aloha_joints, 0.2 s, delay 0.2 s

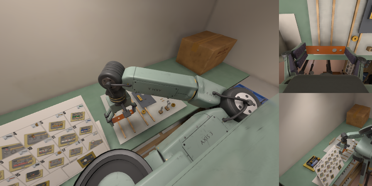R joints 93 98 -68 144 -67 97 -127, 477 -92 101, 0 0 -100, 1 -100 0, 108. Torso joints 612. Base. Head -30 48. Camera 224 -39 540, 58 -34 -74, -50 -87 0
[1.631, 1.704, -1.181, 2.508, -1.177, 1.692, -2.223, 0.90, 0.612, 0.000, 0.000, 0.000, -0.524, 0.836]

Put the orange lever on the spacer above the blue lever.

[1.601, 1.712, -1.193, 2.477, -1.186, 1.692, -2.224, 0.85, 0.612, 0.000, 0.000, 0.000, -0.524, 0.836]
